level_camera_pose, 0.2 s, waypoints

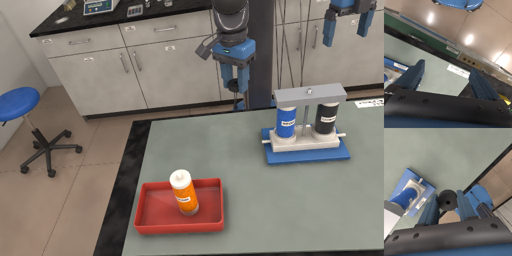R 44 417 608, -1 100 0, -74 0 67, 38. L 362 398 738, 0 100 0, 97 0 24, 94. Camera 594, -11 67 74, 99 17 0
R511604402499600500426500567038 L590600435500600500597500524094

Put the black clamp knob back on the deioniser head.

R517600400499600500420500560028 L591600435
